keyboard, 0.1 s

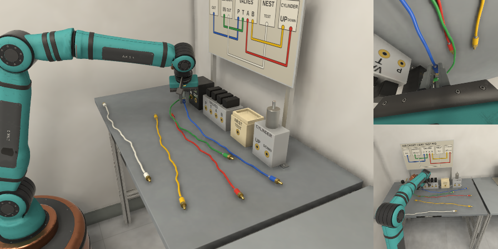R -29 478 1174, -3 91 41, -100 0 -6, 13. Camera 558, -2 45 89, 100 4 0

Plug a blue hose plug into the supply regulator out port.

> a8 r1 w15 e4 x13
